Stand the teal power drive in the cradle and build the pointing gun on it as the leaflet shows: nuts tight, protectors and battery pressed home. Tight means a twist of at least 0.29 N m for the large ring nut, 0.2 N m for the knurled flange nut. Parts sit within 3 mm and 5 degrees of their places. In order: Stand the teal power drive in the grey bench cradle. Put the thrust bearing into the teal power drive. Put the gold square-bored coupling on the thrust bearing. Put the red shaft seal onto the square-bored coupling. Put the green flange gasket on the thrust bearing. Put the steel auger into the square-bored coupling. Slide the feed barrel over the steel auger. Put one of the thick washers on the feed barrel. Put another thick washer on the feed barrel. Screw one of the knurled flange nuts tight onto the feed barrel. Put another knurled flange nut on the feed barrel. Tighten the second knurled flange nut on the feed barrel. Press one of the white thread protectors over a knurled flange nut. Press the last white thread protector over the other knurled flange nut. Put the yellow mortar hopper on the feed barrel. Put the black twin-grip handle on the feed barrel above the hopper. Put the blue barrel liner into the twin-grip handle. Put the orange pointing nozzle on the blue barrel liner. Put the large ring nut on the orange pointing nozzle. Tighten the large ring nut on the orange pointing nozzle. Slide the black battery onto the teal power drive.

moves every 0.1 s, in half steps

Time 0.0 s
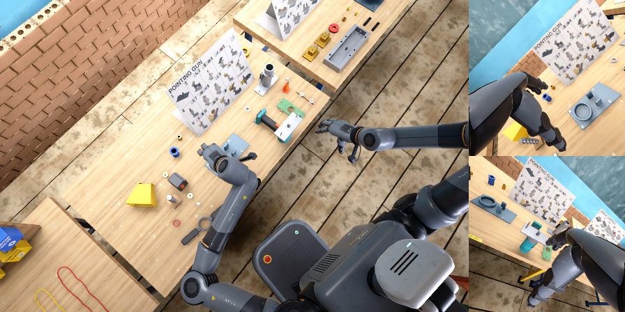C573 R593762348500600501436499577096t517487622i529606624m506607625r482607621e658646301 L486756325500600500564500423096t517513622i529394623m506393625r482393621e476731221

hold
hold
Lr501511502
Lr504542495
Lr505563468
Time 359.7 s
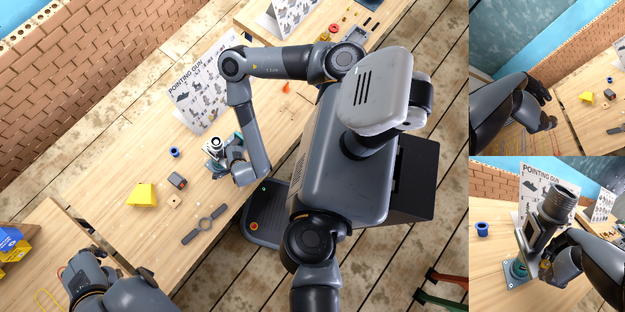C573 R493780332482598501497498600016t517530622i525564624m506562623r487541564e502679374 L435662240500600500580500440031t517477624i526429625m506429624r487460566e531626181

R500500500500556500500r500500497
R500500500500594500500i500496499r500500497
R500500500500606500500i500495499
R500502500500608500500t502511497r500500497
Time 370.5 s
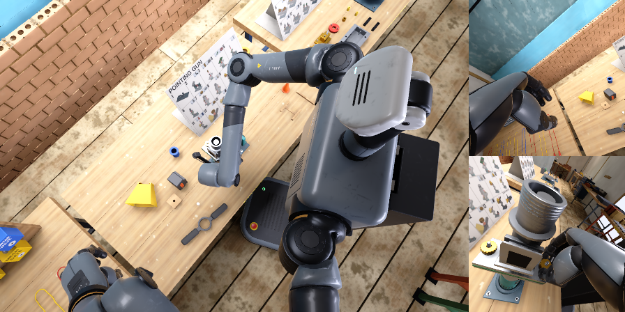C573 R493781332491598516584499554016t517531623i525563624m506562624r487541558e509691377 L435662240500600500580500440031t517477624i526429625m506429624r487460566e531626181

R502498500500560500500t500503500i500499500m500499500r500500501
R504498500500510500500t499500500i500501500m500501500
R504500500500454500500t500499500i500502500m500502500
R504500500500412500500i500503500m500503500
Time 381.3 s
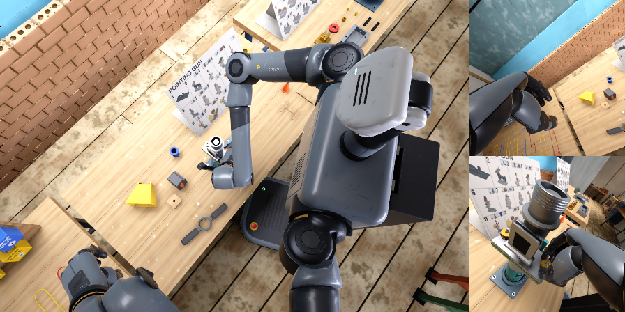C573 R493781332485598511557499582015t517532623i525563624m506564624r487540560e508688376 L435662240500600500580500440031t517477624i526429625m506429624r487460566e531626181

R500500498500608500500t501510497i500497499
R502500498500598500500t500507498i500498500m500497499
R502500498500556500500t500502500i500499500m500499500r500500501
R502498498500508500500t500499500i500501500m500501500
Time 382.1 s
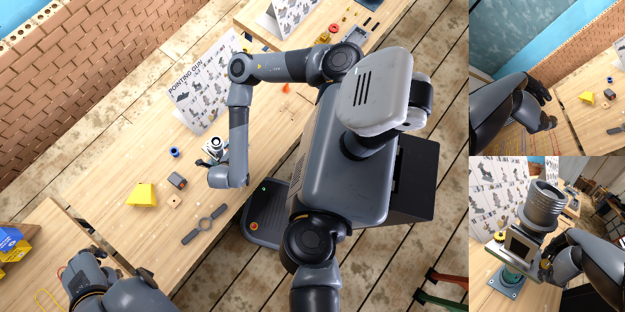C573 R493781332484598510550500586022t517529624i525566624m506567624r487540560e509690377 L435662240500600500580500440031t517477624i526429625m506429624r487460566e531626181

R502500504500392500500t500505499i500499500r500500506
R500500504500400500500t501510498i500495500m500495499r500500502
R500500502500442500500t501513496i499494499m500495498r500500497
R500500502502490500500
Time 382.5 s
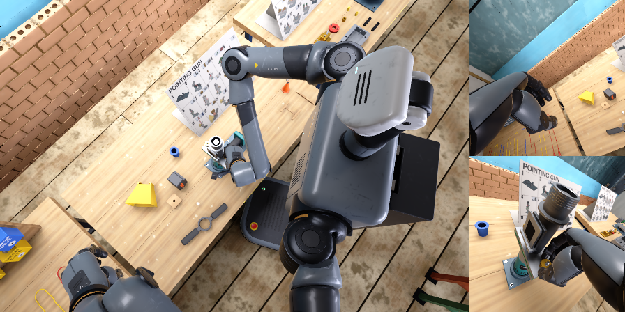C573 R493781332482598500497499600016t518532623i525564624m506563624r487540563e505682377 L435662240500600500580500440031t517477624i526429625m506429624r487460566e531626181

R500500500502546500500t500510498r500500497
R500500500500588500500t500510497r500500497e504516488
R500500500500604500500t501512497i500495499m500495499
R500500498500606500500t501511497i500496499m500496499r500501497
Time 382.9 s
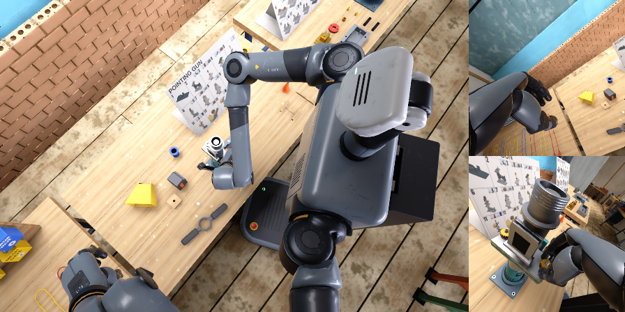C573 R493781332485598511557499582016t517532623i525564624m506564624r487540559e506686375 L435662240500600500580500440031t517477624i526429625m506429624r487460566e531626181

R500500498500606500500t501509498m500496499e520526512
R500500500500598500500t501506498i500497499m500498499
R500500500500558500500t500502500i500499500m500499500r500499501
R502500498500510500500t499500500i500501500m500501500
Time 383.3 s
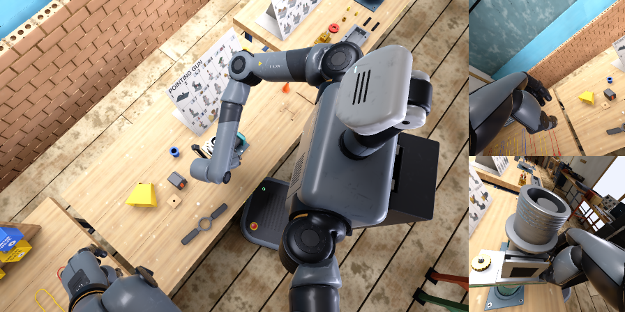C573 R493781332493598517592499539017t517530624i525564624m506564624r487541558e510691378 L435662240500600500580500440031t517477624i526429625m506429624r487460566e531626181

R504500498500454500500t500499500i500502500m500502500
R502500500498412500500t500499500i500502500m500503500
R502498502500396500500t500498499i500503500m500503500
R502498502500392500500t500501500i500498500m500498500r500500508
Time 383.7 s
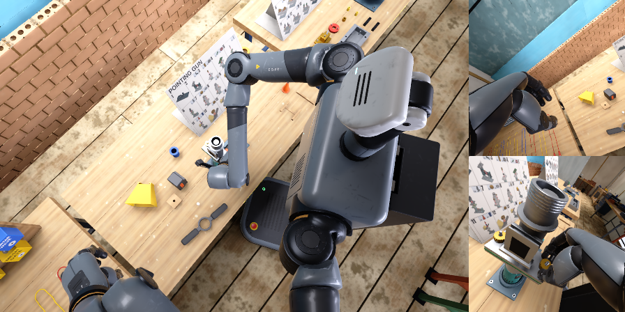C573 R493781332485598510551499586022t517528623i525567624m506567624r487540559e507687375 L435662240500600500580500440031t517477624i526429625m506429624r487460566e531626181

R502500502500392500500t500505499i500499500m500498500r500500507
R502500504500400502500t501510498i500496499m500496499r500501504
R500498502500442500500t501513496i500495498m500495498r500500497
R500498502500492500500t501512497i500495499r500500497
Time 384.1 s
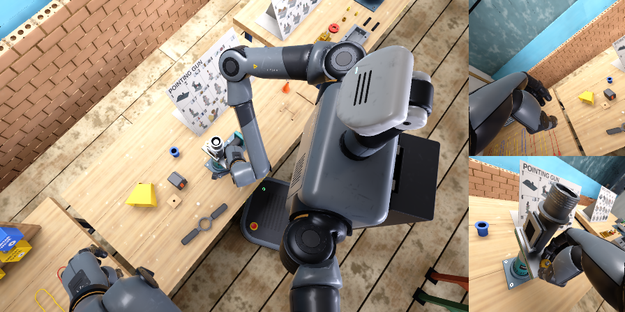C573 R493781332482598501497499600016t518532623i525564624m506564624r487540563e503680375 L435662240500600500580500440031t517477624i526429625m506429624r487460566e531626181

R500500500500546500500r500500497
R498500500500586500500t500509498i500498500m500496499r500500497
R500500500500604500500t501508498i500499500m500497499
R500500500500606500500r500500497
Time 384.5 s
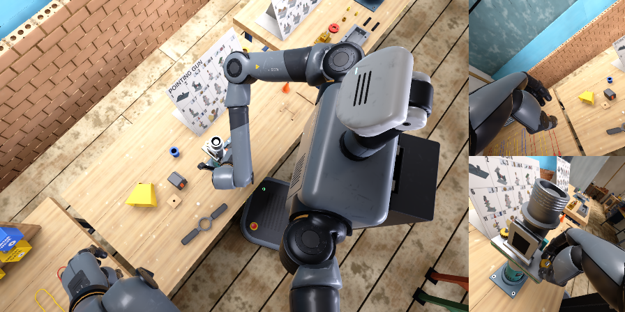C573 R493781332485598511557500582016t517532623i525564624m506565624r487540560e506686375 L435662240500600500580500440031t517477624i526429625m506429624r487460566e531626181

R500500500500606500500r500501497
R500500500500600500500t501506498m500497499r500500499
R502500500500558500500t500502500i500499500m500499500r500500501
R502500500500508500500t500499500i500501500m500501500
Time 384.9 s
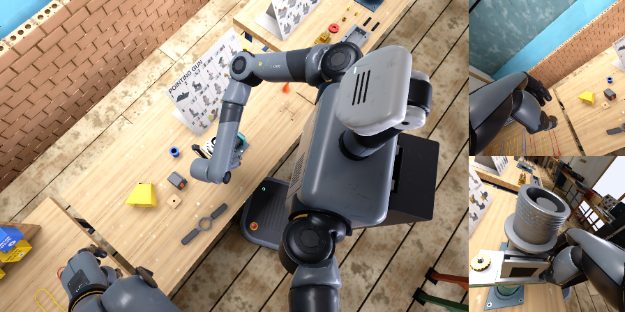C573 R493781332493598517592500539017t516531624i525564624m506564624r487540559e511692378 L435662240500600500580500440031t517477624i526429625m506429624r487460566e531626181

R502498500500454500500t500499500m500502500e484484488
R504498500500412500500t500499500i500502500m500503500r500500501
R502500500500394500500t500499500i500503500m500503500
R502500500500390500500t500498499m500503500
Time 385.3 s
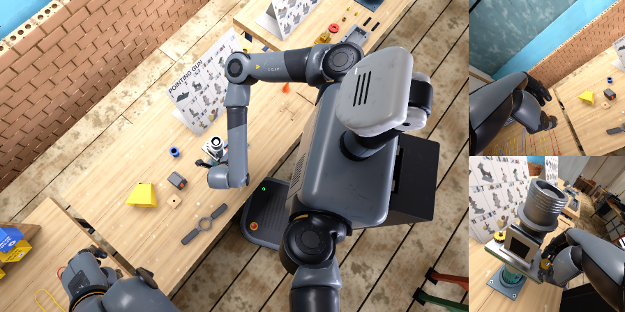C573 R493781332485598510551499586022t517529624i525567624m506568624r487540560e507688375 L435662240500600500580500440031t517477624i526429625m506429624r487460566e531626181

R502500502500392500500m500501500
R502500504500400500500t500497500i500501500r500500503
R502498502500438500500i500501500r500500505
Rt500498500r500500505
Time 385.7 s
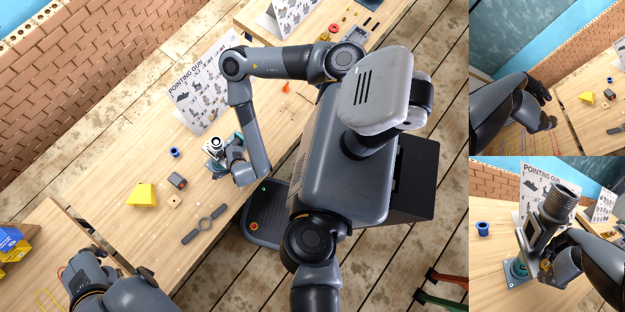C573 R493781332482598500495499600026t517526623i525568624m506568624r487540564e503680375 L435661240500600500580500440031t517477624i526429625m506429624r487460566e531626181

R500500500500498500500t500499500m500501500
Rt500499500r500500502
Rt500502500i500498500m500498500
R500500500t500504500i500496500m500496500
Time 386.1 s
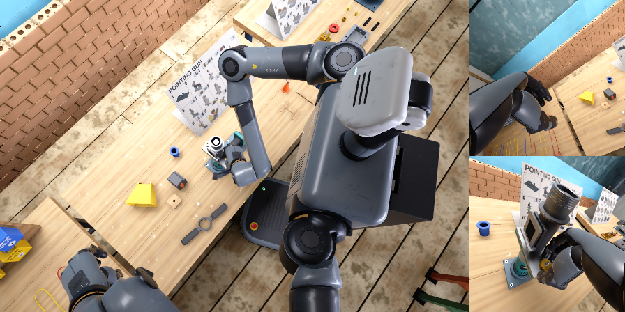C573 R493781332482598501494498600025t517526623i525568624m506568624r487540566e503679375 L435662240500600500580500440031t517477624i526429625m506429624r487460566e531626181

R498500500
R498500500500502500500t501500500i500501500m500501500
R500500500500512500500t501504500i500499500m500499500r500500499
R500500500500550500500t501508498i500496499m500496499r500500497
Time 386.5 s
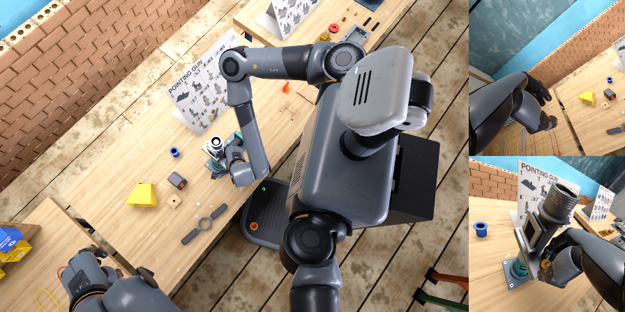C573 R493781332482598502503499600020t517529623i525565624m506566624r487540566e503680375 L435662240500600500580500440031t517477624i526429625m506429624r487460566e531626181

R498500498500586500500t501512497i499494499m500494498
R500500498500602500500r500500497
R500500498500606500500t501510497i500496499m500494498r500500497
R500500498500606500500i500495499
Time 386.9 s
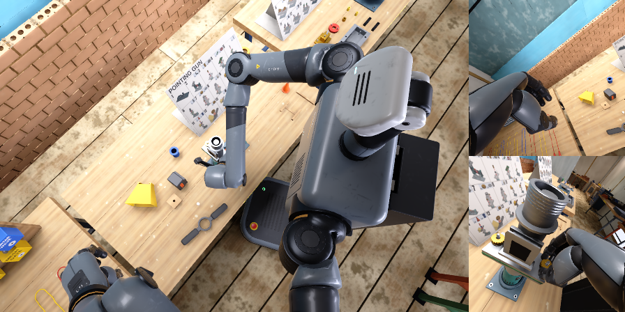C573 R493781332488598514573499569016t517532623i525563624m506565624r487540562e508688376 L435662240500600500580500440031t517477624i526429625m506429624r487460566e531626181

R500500498500598500500t501507498i500496499m500495499
R500500498500558500500t500502500i500499500m500499500r500500501
R502500500500508500500t500499500i500501500m500501500
R502500498498454500500t500499500i500502500m500502500
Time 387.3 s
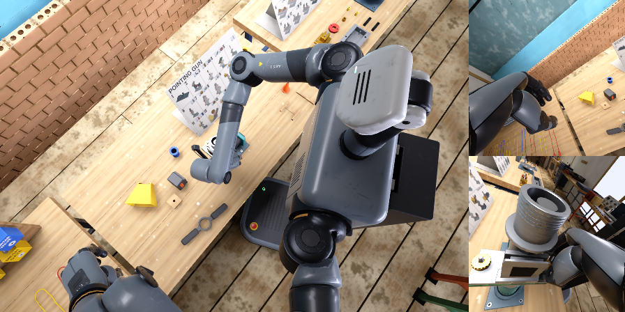C573 R493781332492598517589499545018t517530623i525564624m506565624r487540562e511692378 L435662240500600500580500440031t517477624i526429625m506429624r487460566e531626181

R502500498498412500500t500499500i500503500m500503500e478474484
R502498500500394500500t500499500
R502498504502392502500t499498500m500498500r500500504
R502500504500392502500t500502500i500499500m500499500
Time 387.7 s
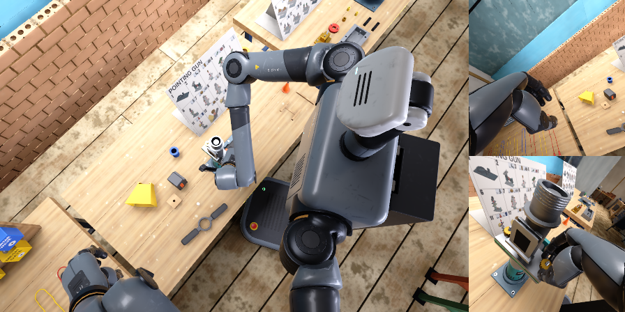C573 R493781332483598507532499595021t517529623i525566624m506566624r487540564e506686375 L435662240500600500580500440031t517477624i526429625m506429624r487460566e531626181

R502500502500400500500t500507498i500496499m500497499r500500501
R500500502500442500500t501512497i500494499m500495498r500500497
R500500502500492500500t501511497
R500498500500546500500r500500497
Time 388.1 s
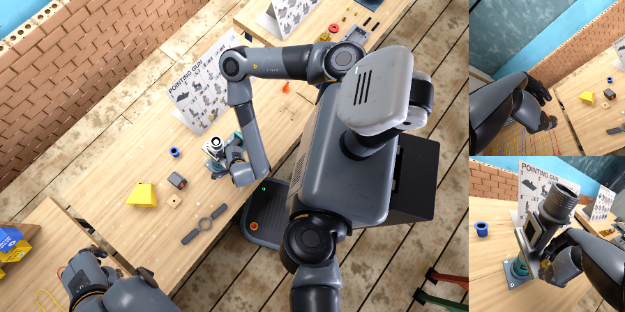C573 R493781332482598502503499600017t517531623i525564624m506564623r487540563e503680375 L435662240500600500580500440031t517477624i526429625m506429624r487460566e531626181

R500500500500588500500t501511497i500496499r500500497
R500500500500604500500
R500500498500608500500i500495499m500496499r500500497
R500500498500606500500
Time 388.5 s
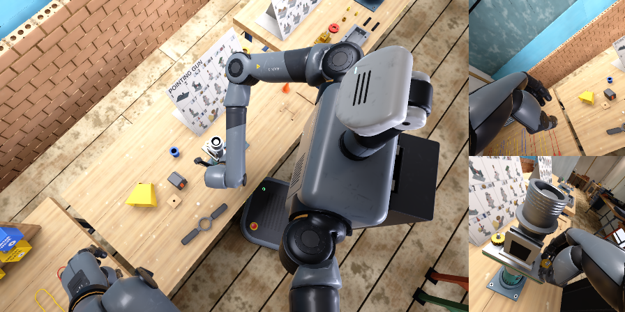C573 R493781332487598514573500569016t517532623i525564624m506565624r487540559e508689376 L435662240500600500580500440031t517477624i526429625m506429624r487460566e531626181

R500500498500598500500t501508498i500496499m500497499
R502500498500558498500t500502500i500498500m500499500r500500501
R502500498498508500500t500499500i500501500m500501500
R504500498498454500500t500499500m500502500
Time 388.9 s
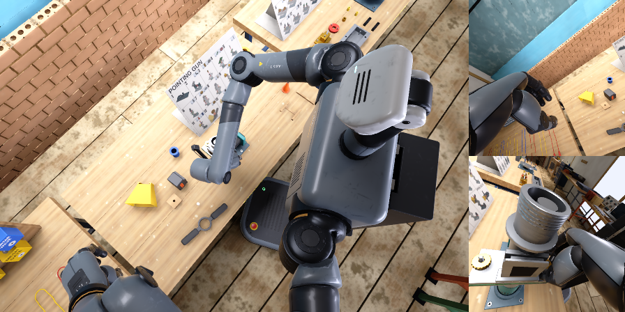C573 R493781332492598516589500545019t517530623i525565625m506565624r487540559e511692378 L435662240500600500580500440031t517477624i526429625m506429624r487460566e531626181

R504500500500412500500t500499500i500502500m500502500
R502498500500394502500t500499500i500502500m500502500
R502498502500390502500i500498500m500499501r500500507e472458490
R502500504500390500500t500502500i500498500m500500501
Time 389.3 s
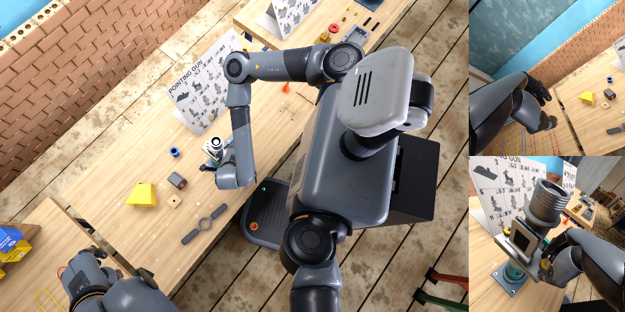C573 R493781332483598506532499595021t517529623i525566625m506566624r487540563e506686375 L435662240500600500580500440031t517477624i526429625m506429624r487460566e531626181

R500500504500400500500t500507499i500496499m500497499r500500503
R500500502500442500500t501512497i500494498m500495498r500500497
R502500500500492500500t501512497i500494498m500495498r500500497
R500498498500546500500r500500497
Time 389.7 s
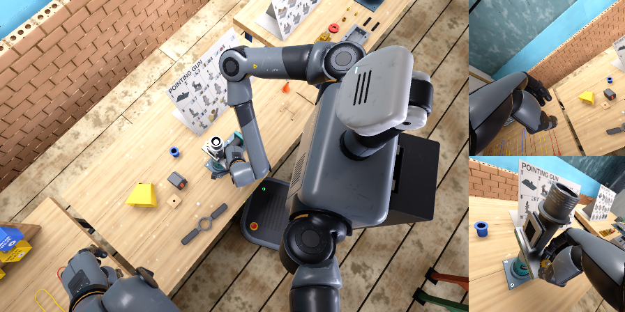C573 R493781332482598501503499600015t518532623i525563624m506565624r487540563e503680375 L435662240500600500580500440031t517477624i526429625m506429624r487460566e531626181

R500498498500588500500r500500497
R500500498500606500500m500495498
R500500498500606500500r500500497
R502500498500606500500
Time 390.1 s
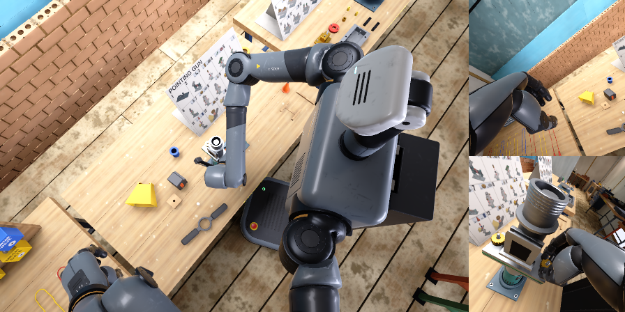C573 R493781332487598514572500569015t517533623i525563624m506565624r487540559e508689376 L435662240500600500580500440031t517477624i526429625m506429624r487460566e531626181

R502498498500598498500t500507498i500496499m500496499
R500498498500558498500t500503500i500499500m500499500r500500501
R502500498500508500500t500499500i500501500m500501500
R504500498500452502500t500499500i500501500m500502500
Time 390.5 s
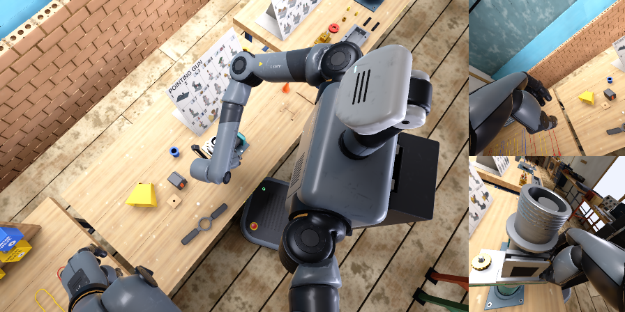C573 R493781332492598517590500544018t517531624i525564624m506566624r487540560e511692378 L435662240500600500580500440031t517477624i526429625m506429624r487460566e531626181

R504500498500410500500t500499500i500502500m500502500
R502498500500394500500t500499500i500503500m500503500
R502498502500390500500t499500500i500501500m500498500r500500507
R502500504500390500500t500503499m500499500
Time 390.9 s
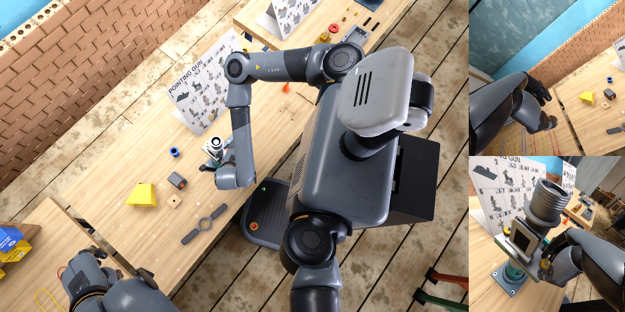C573 R493781332483598507532499595021t517530624i525567624m506567624r487540563e507687375 L435662240500600500580500440031t517477624i526429625m506429624r487460566e531626181

R502500504500400500500t500508498i500497499m500497499r500500504
R500498502500442500500t501512497i500495499m500496499r500500497
R502498502500490500500t501513497i500495499m500496499r500500497
R502500500500546500500r500500497
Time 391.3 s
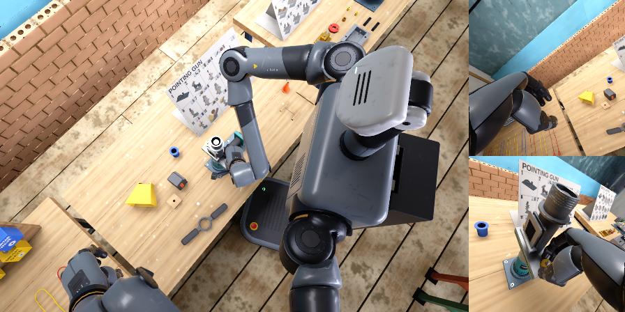C573 R493781332482598501502499600016t518532623i525565624m506565624r487540563e504681375 L435662240500600500580500440031t517477624i526429625m506429624r487460566e531626181

R500500500500588500500i500495499m500496499r500500497
R500500500500604500500i500495499m500495498
R502500500500606500500r500500497
R502500500500606500500r500501497
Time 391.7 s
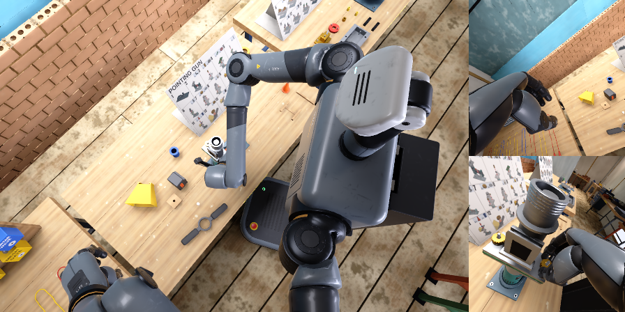C573 R493781332487598514572500569016t517533623i525564624m506565624r487540559e508689376 L435662240500600500580500440031t517477624i526429625m506429624r487460566e531626181

R502500498500598498500t501508498i500496499m500497499r500500498
R502500500500558498500t500503499i500499500m500499500r500500501
R502500500500510500500t500499500i500501500m500501500
R504500498500454502500i500502500m500502500r500500502
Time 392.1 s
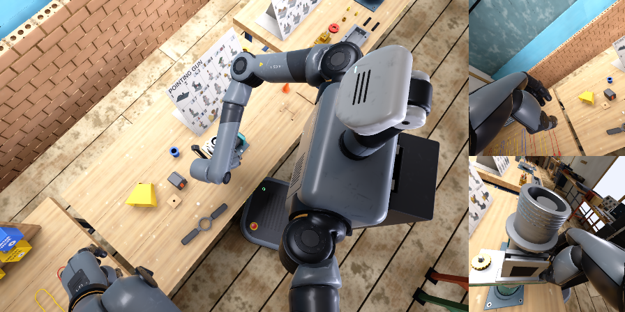C573 R493781332492598517590499545019t517530624i525565624m506566624r487540560e512693378 L435662240500600500580500440031t517477624i526429625m506429624r487460566e531626181

R504500498500410502500t500499500i500503500m500503500e476474484
R502498500500394500500i500503500m500503500
R500498502500392500500t500498499i500503500
R502500504500392500500t500496499r500500502
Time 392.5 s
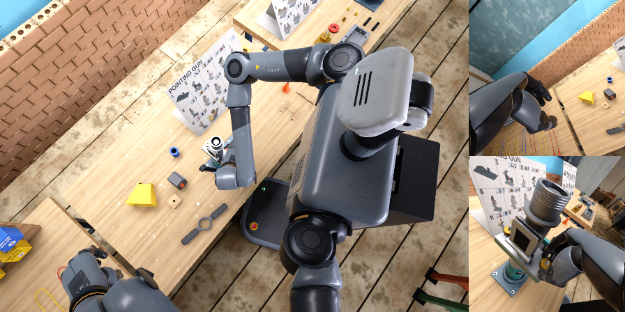C573 R493781331483598507532499595024t517529623i526569624m506569624r487540560e507687375 L435662240500600500580500440031t517477624i526429625m506429624r487460566e531626181

R502500504500400500500t500496500i500500501m500500501r500500504
R502500502500438500500r500500505
Rt500498501
R500500500500498500500r500500502
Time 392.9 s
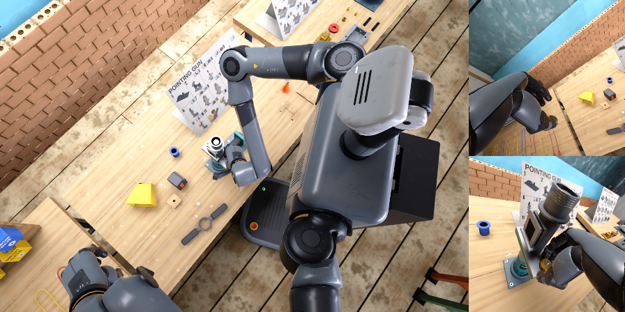C573 R493781332482598500494499600027t517525624i525568625m506569625r487540565e504680375 L435662240500600500580500440031t517477624i526429625m506429624r487460566e531626181

Ri500501499r500500501
Rr500500501
Rt500504500i500496500m500497500
Rt500503499i500499500m500499499
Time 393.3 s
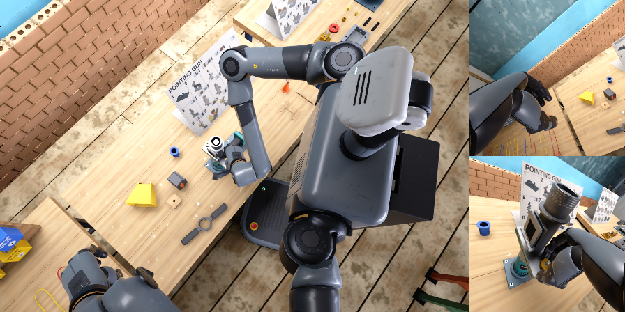C573 R493781332482598500494499600025t517526624i525567625m506567625r487540566e504680375 L435662240500600500580500440031t517477624i526429625m506429624r487460566e531626181

R498498500t500507498i500497499m500497499r500500499
R498498500500502500500t500503500i500497500m500497500r500500501
R500500500500512500500t500503500i500498500m500498500r500500499
R500500500500550502500t500506498i500497499m500497499r500500497
